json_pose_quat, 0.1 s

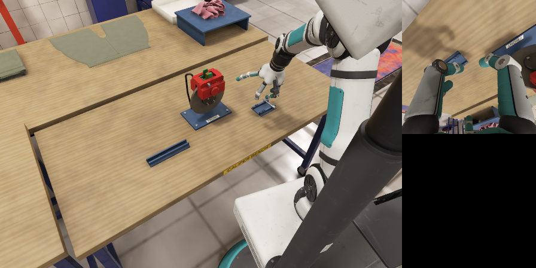R 613 -116 163, 26 8 -96, 93 26 27, 158, tips 0 -30 147, 43 -14 146, 69 94 130, -69 95 130, -42 -14 147. Base. Camera -167 412 892, 64 -20 -74, -32 -95 -2
{"arm": {"position": [0.613, -0.116, 0.163], "rotation": [0.077, 0.600, 0.788, 0.113], "gripper": 0.158, "thumb": [0.000, -0.030, 0.147], "index": [0.043, -0.014, 0.146], "middle": [0.069, 0.094, 0.130], "ring": [-0.069, 0.095, 0.130], "little": [-0.042, -0.014, 0.147]}, "base": [0.000, 0.000, 0.000]}

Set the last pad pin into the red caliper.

{"arm": {"position": [0.621, -0.152, 0.135], "rotation": [0.080, 0.600, 0.788, 0.111], "index": [0.042, -0.014, 0.147], "middle": [0.068, 0.094, 0.130], "ring": [-0.069, 0.095, 0.129], "little": [-0.042, -0.014, 0.146]}}
